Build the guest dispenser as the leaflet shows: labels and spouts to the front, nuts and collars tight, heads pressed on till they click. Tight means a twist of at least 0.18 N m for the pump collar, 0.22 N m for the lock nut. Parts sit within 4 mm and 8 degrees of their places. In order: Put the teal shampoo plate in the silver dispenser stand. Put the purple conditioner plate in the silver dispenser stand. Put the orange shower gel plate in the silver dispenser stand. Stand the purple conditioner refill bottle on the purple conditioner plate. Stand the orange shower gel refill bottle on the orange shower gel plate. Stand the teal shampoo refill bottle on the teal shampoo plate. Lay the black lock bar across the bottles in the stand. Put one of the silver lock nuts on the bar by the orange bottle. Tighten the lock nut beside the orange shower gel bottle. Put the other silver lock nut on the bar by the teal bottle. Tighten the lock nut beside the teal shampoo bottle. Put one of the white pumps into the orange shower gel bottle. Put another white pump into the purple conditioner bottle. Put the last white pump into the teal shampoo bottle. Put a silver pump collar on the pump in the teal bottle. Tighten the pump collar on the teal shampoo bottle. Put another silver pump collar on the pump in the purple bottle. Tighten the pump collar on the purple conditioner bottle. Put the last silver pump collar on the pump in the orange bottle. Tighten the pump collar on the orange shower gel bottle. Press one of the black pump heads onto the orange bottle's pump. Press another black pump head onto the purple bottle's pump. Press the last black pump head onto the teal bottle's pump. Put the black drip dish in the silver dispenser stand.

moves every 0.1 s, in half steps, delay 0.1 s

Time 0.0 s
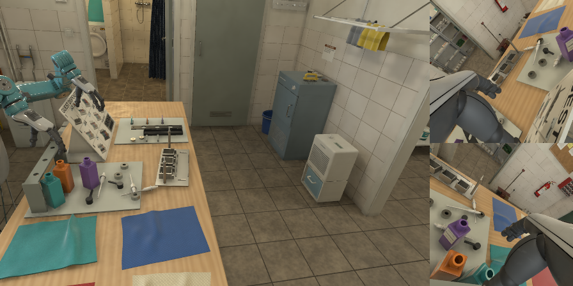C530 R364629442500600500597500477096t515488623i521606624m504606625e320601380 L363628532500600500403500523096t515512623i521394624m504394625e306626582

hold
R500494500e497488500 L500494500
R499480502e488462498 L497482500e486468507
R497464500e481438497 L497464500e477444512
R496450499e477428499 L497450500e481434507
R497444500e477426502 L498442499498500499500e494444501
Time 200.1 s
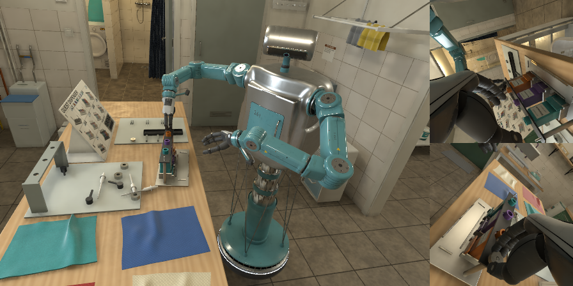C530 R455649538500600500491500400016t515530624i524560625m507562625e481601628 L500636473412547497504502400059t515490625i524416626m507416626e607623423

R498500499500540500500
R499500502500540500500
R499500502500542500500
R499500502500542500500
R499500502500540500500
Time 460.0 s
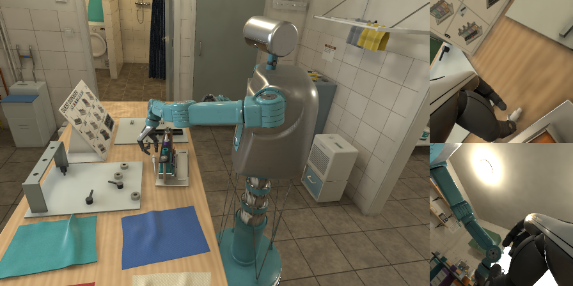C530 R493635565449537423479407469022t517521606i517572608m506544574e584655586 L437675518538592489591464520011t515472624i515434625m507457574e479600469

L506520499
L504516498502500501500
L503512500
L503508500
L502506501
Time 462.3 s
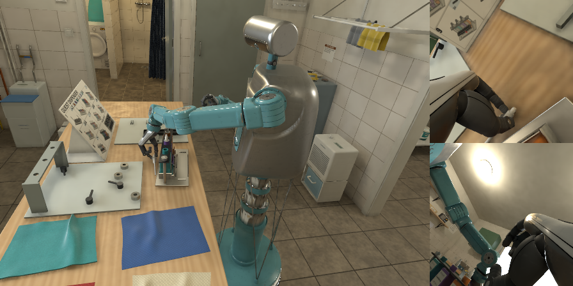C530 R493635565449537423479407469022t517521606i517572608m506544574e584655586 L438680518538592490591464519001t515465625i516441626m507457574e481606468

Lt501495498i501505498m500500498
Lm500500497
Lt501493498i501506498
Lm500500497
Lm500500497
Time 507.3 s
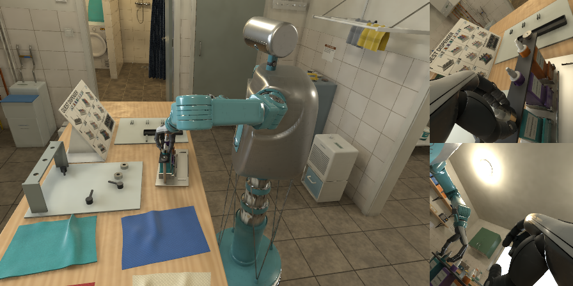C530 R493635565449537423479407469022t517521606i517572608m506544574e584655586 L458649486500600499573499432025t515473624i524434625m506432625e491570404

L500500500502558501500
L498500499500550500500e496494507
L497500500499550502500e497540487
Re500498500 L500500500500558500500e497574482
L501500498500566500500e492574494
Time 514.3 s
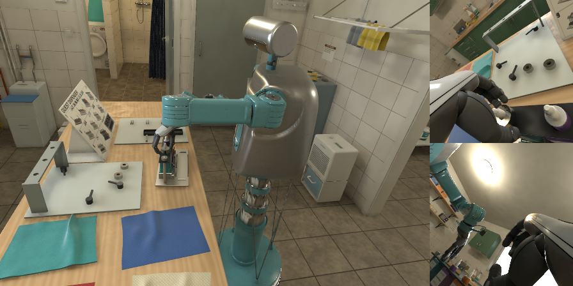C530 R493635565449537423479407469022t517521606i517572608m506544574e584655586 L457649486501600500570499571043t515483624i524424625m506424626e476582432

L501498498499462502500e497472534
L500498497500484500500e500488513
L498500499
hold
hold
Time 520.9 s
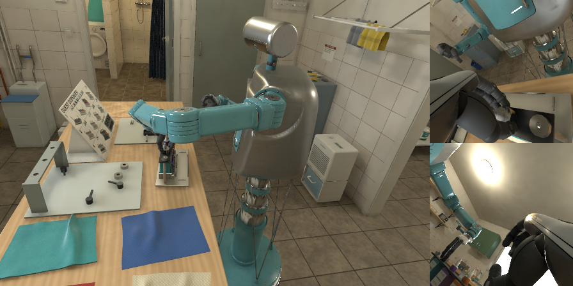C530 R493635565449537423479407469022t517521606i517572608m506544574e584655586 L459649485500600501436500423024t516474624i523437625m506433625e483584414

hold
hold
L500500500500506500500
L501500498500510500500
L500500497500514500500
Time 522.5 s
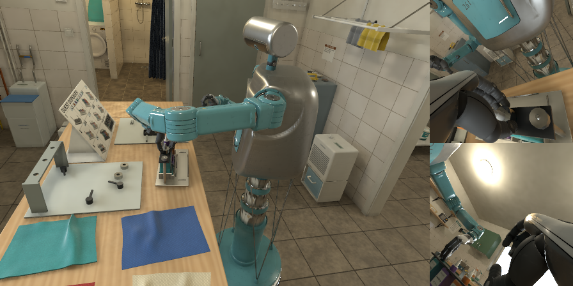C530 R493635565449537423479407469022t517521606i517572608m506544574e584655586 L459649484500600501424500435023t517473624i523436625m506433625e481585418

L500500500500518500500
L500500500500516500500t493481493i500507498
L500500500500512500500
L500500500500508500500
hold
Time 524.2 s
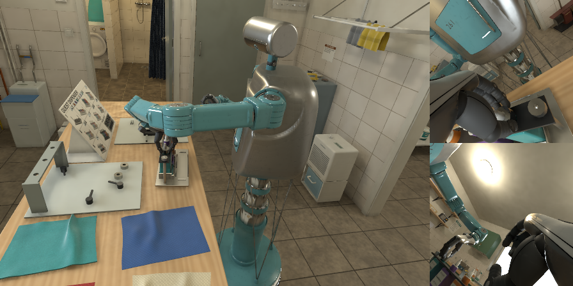C530 R493635565449537423479407469022t517521606i517572608m506544574e584655586 L459649484500600501410501457022t517473624i524437624m506433625e478585424

Lt497495499i500501500m500503499
Lt500501500i500499500m500499500
Lt499501500i500499500m500499500
L500500500t499502500i500498500m500498500
Lt499502500i500498500m500498500
Lt498505500i500493500m500494500
Lt497508500i500491500m500492500
Lt498506500i500491500m500494500
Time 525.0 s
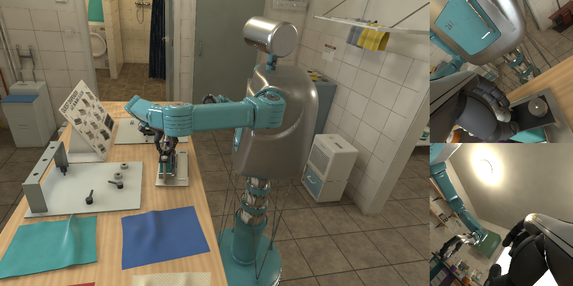C530 R493635565449537423479407469022t517521606i517572608m506544574e584655586 L459649484500600501409501457030t518477624i524433625m506429625e478585425

Lt498504500
hold
hold
hold
hold
L500488500
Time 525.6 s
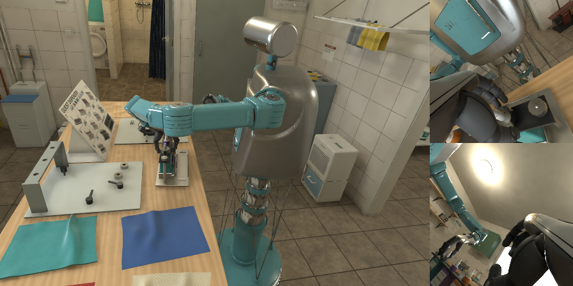C530 R493635565449537423479407469022t517521606i517572608m506544574e584655586 L459649484500600501409501458044t515483624i524424625m506423625e478585425

L500474500t500501500i500499501
L498452499e504472495
L495438496500498500500m500499500e504466493
L487450497500486500500e505472491
L478476498500474500500
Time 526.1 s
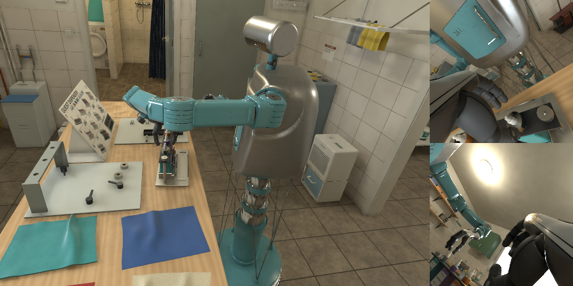C530 R494635565449537423479407469022t517521606i517572608m506544574e584655586 L458638484500600501410500456045t515483624i524423626m506423625e479580424

L473488498500466500500
L477500496500462500500i499499500
L477504499500460500500
L476508498500460500500
L474508497500462500500
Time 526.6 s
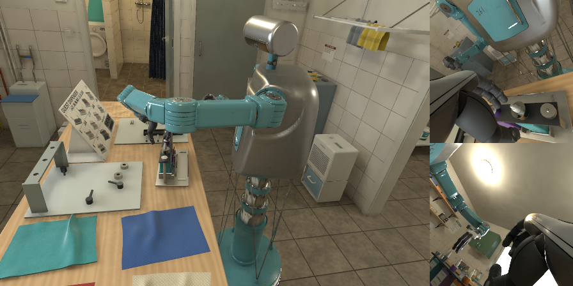C530 R493635565449537423479407469022t517521606i517572608m506544574e584654586 L452637483500600501429500429046t515484624i523422626m506422625e480579419

L474508497500462500500t500501500e507498482
L474508497502462501500e508496481
L474506497502460501500e510498479
L474506497500460500500e510498482
L474508497500462500500m500499500e509496486
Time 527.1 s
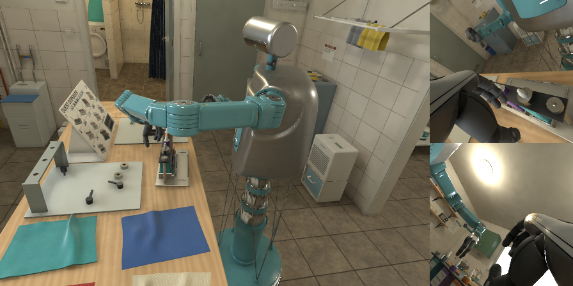C530 R493635565449537423479407469022t517521606i517572608m506544574e584655587 L445639482500600501459501409047t515484624i523422626m506422625e483580415

L473508498500462500500e509498486
L473508498500460500500e509498486
L473510498500460500500e506502487
L471508497502462501500t500501500i500499500e506494490
L473510495502462501500e505494491
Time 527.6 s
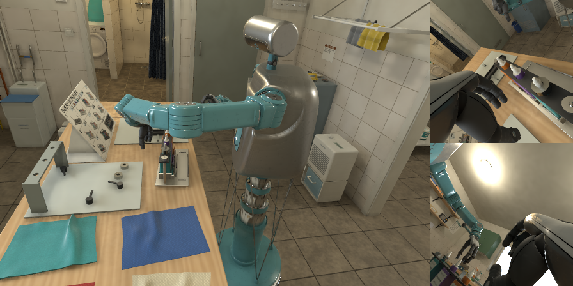C530 R494635565449537423479407469022t517521606i517572608m506544574e584655586 L438641482500600501493501400047t515484624i523422626m506421625e484579412

L473506495500462503500
L475510495500462500500
L474506497500460500500
L474508497500460500500
L474508497500462500500
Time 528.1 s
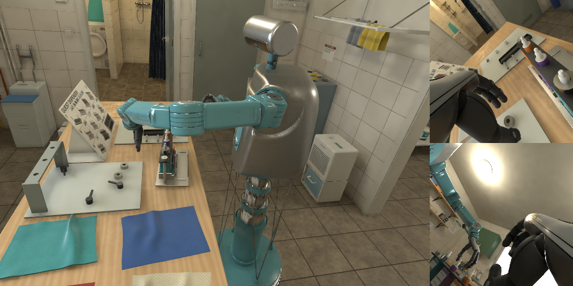C530 R493635565449537423479407469022t517521606i517572608m506544574e584654586 L430643480500600501529501404048t515485624i523422626m506421625e486577410

L474512497500462500500e498476509
L474514497500462500500m500499500e497472513
L477514496500462500500e497484510
Re499502502 L478516495500460500500e496496507
Re500502500 L473526495499462502500e493506512
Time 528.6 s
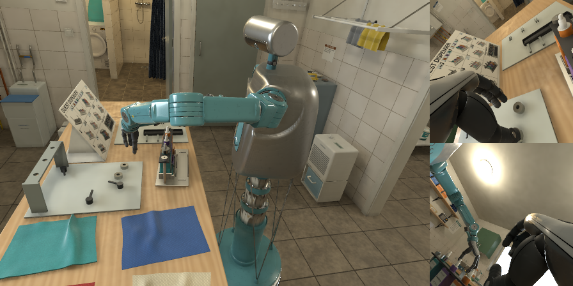C530 R494635565449537423479407469022t517521606i517572608m506544574e584655586 L424647479500600500560500420049t515485624i523422626m506421625e485572412

L465534495499464502500e487518518
L464550493500464500500e485532521
L465558495500464500500e484536526
L465560495502464501500e484532531
L468562494502466501500m500501500
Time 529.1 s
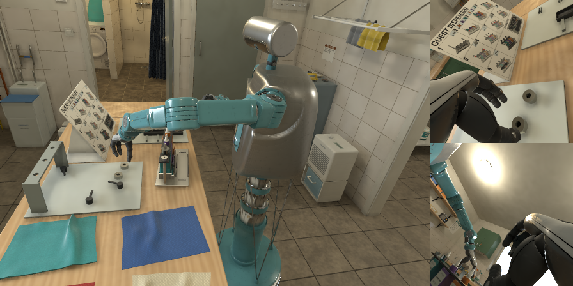C530 R493635565449537423479407469022t517521606i517572608m506544574e584655586 L415658478500600500583500444049t515485624i523421626m506421625e482578417

L470560496500468500500
L474556497500472500500
L480540499499478502500
L487524500499486502500
L494510501
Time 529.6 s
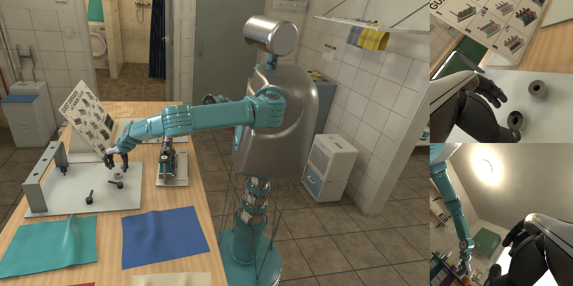C530 R493635565449537423479407469022t517521606i517572608m506544574e584654586 L409672477500600500594500466048t515485624i523421626m506421625e478587425

hold
hold
hold
L503508500500498500500t500499500i500501500m500501500
L504516501m501500500
L504522501t500495500i500503500m500502500
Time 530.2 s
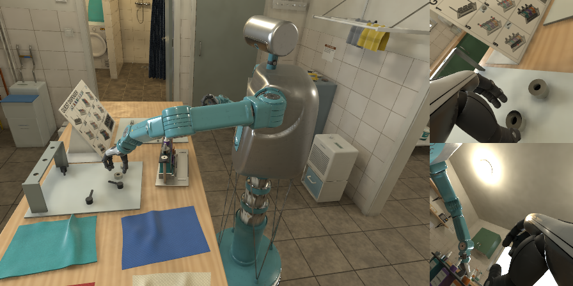C530 R493635565449537423479407469022t517521606i517572608m506544574e584654586 L408674477499600500595500468048t515485624i523422626m506422625e478589426

L502522501t500499500i500501500m500501500
L500518503
L502514501501500498500t500501500
L500512500
L500510500
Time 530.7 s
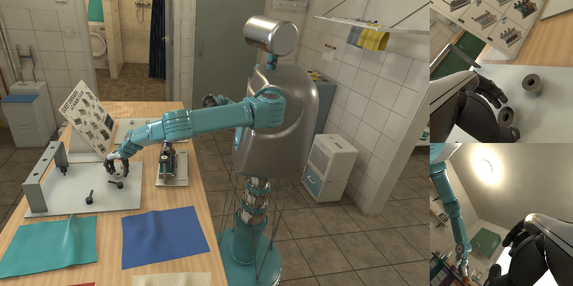C530 R493635565449537423479407469022t517521606i517572608m506544574e584654586 L409678477500600500595500468045t515483624i523423626m506423625e478592427

hold
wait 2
Lt500495500i500506500m500505500
hold
Lt500495500i500506500m500505500
Lt500496500i500505500m500505500
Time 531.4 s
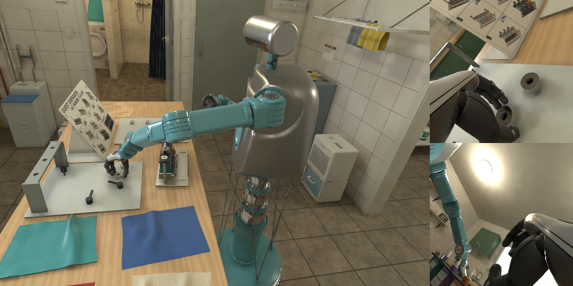C530 R493635565449537423479407469022t517521606i517572608m506544574e584654586 L409679477500600500595500468038t515480624i523427626m506426625e478593428

Lt500496500m500505500
Lt500496500
Lt500497499i500503499m500501499
Lt500490497i500506498m500504498
Lt501483495i499509497m500508497
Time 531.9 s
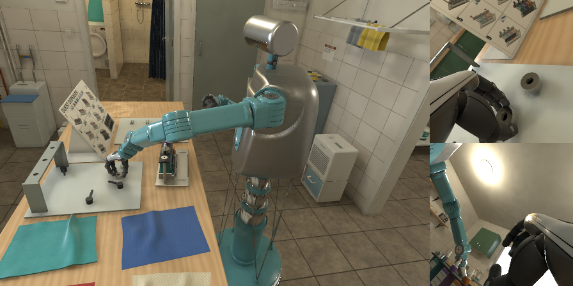C530 R493635565449537423479407469022t517521606i517572608m506544574e584654586 L409679477500600500595500468028t516476624i523433625m506431625e478593428

Lt501482495i499509498m500509497
Lt501489498i499506499m500507498
hold
hold
Lt501490498i500504499m500505499
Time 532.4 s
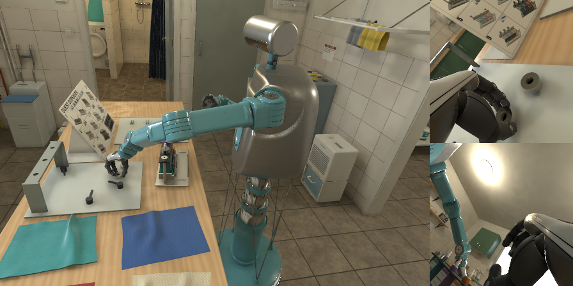C530 R493635565449537423479407469022t517521606i517572608m506544574e584654586 L409679477500600500595500468025t515474624i523435625m506432625e478593428

Lt501492498i500503499m500504499
Lt501494499i500502499m500503499
L500492500t501495499
L500484500t501496499i499502500
L500476500
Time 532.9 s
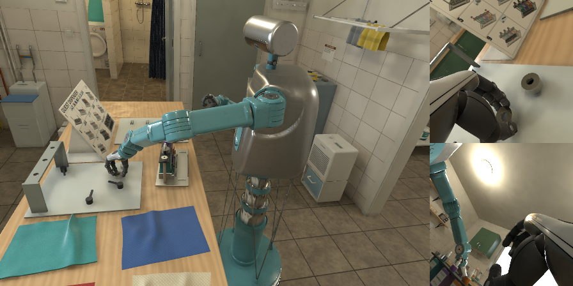C530 R493635565449537423479407469022t517521606i517572608m506544574e584654586 L409678477500600500595500468026t516475624i524435625m507431625e478593428

L500472500t500494499e498476493
L500474500e499476494
L501480498t500492499i500504499m500505499
L500486500
hold
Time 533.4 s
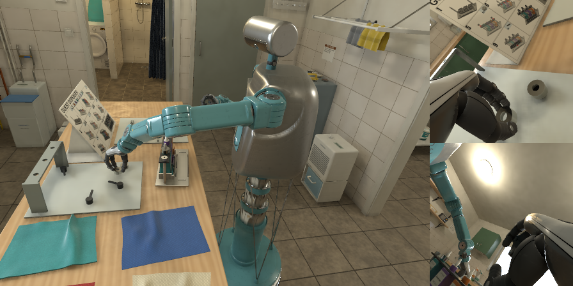C530 R493635565449537423479407469022t517521606i517572608m506544574e584655586 L409672477500600500595500468026t515475624i524435625m507432625e478588426

L500500500t501495499i500502499m500503499
Lt501496499m500502499
Lt501497500i500501500
L502494501500498500500t500497499
L503484503500494500500t500496499
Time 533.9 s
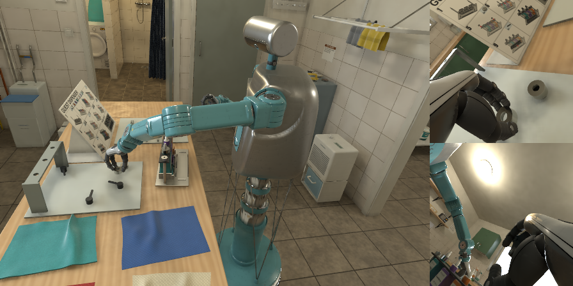C530 R493635565449537423479407469022t517521606i517572608m506544574e584655586 L409672477500600500595500468027t516475625i524435625m507432625e478588426

L509468508500488500500
L519452511500480500500
L525434513500474500500
L527420517500470500500t500495499i499502499e503450497
L533414520498466499500m499503499e503444503
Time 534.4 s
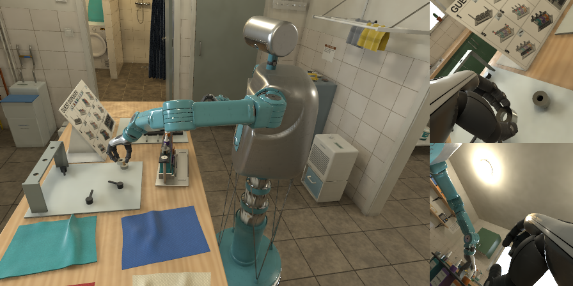C530 R493635565449537423479407469022t517521606i517572608m506544574e584655586 L413660480500600501599500485027t516475624i524435625m507432625e479582423

L542412522498466499500t501494499i499503499e502444510
L543424523498466499500t501492498i499504499m500505499
L539444522500464500500t501490498m500505499
L537466521500464500500t501489498i499505499m500505499
L535476521498464499500t501490498
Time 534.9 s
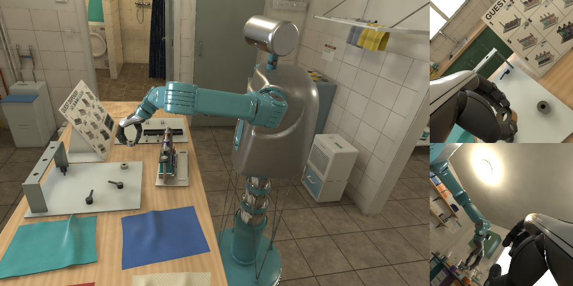C530 R494635565449537423479407469022t517521606i517572608m506544574e584654586 L423641485499600501599501517026t516475624i523435625m506432625e479570426

L536482522498464499500t500491498i500504499
L538486524498464499500t500493499m500504499e494484542
L538488524500464500500t500497500i500502500m500502500e494486545
L538490524500464500500i500501500e495490543
L538490524500466497500
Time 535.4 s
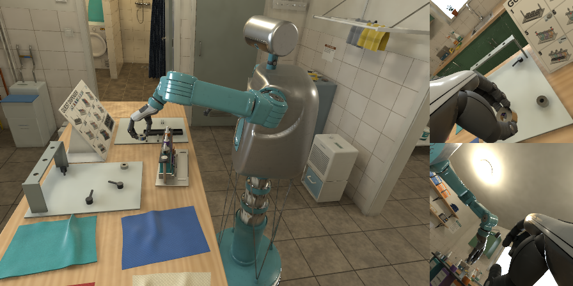C530 R493635565449537423479407469022t517521606i517572608m506544574e584654586 L433636491499600500588501548026t516475625i524435625m506432626e478566436

L536488522500466497500t500497499m500502499
L536484522500464500500t500498499m500501499
L539486522500464500500
L538488524498466499500t500498500i499500500
L535492524498468499500t500496500i499501500m500502500
